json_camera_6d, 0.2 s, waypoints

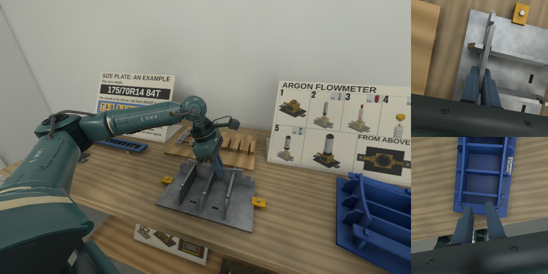R 378 89 237, 11 65 75, 95 15 -27, 20. L 45 105 486, 37 87 34, -31 46 -84, 6. Base. Head 34 28. Camera 367, 0 -88 -48
{"right": {"position": [0.378, 0.089, 0.237], "rotation": [0.287, -0.742, 0.605, 0.952, 0.150, -0.267], "gripper": 0.020}, "left": {"position": [0.045, 0.105, 0.486], "rotation": [0.879, -0.202, -0.432, -0.306, 0.456, -0.836], "gripper": 0.006}, "base": [0.000, 0.000, 0.000], "head": [0.589, 0.497]}

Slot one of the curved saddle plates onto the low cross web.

{"right": {"position": [0.378, 0.089, 0.237], "rotation": [0.287, -0.742, 0.605, 0.952, 0.151, -0.267], "gripper": 0.020}, "left": {"position": [0.045, 0.108, 0.488], "rotation": [0.882, -0.196, -0.428, -0.306, 0.454, -0.837], "gripper": 0.020}, "base": [0.000, 0.000, 0.000], "head": [0.589, 0.497]}
